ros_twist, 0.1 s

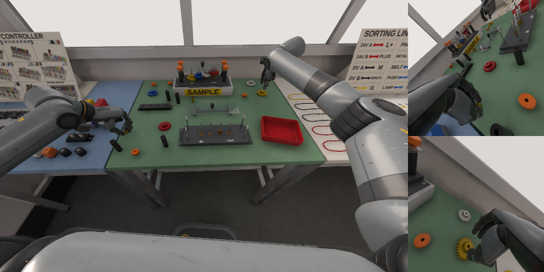R 806 -276 862, -1 0 -100, 100 -10 -1, 33, tips 16 23 124, 26 72 125, 6 72 124, -13 40 67. L 462 342 840, 0 0 -100, -88 48 0, 7, tips 17 -35 123, 25 -60 124, 6 -57 125, -13 -40 60. Base. Camera 125 5 1251, 62 4 -78, 6 -100 0

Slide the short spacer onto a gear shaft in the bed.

right_twist: {linear: {x: 0.000, y: 0.000, z: 0.000}, angular: {x: 0.00, y: 0.00, z: 0.00}}
right_gripper: {position: 0.033}
right_thumb: {thumb_x: 0.000, thumb_y: 0.000, thumb_z: 0.000}
right_index: {index_x: 0.000, index_y: 0.000, index_z: 0.000}
right_middle: {middle_x: 0.000, middle_y: 0.000, middle_z: 0.000}
right_ring: {ring_x: 0.000, ring_y: 0.000, ring_z: 0.000}
left_twist: {linear: {x: 0.065, y: -0.164, z: 0.135}, angular: {x: 0.00, y: -0.02, z: -0.06}}
left_gripper: {position: 0.000}
left_thumb: {thumb_x: -0.001, thumb_y: -0.011, thumb_z: -0.007}
left_index: {index_x: 0.000, index_y: 0.000, index_z: 0.000}
left_middle: {middle_x: 0.000, middle_y: 0.000, middle_z: 0.000}
left_ring: {ring_x: 0.000, ring_y: -0.009, ring_z: -0.019}
cmd_vel: {linear: {x: 0.000, y: 0.000}, angular: {z: 0.00}}
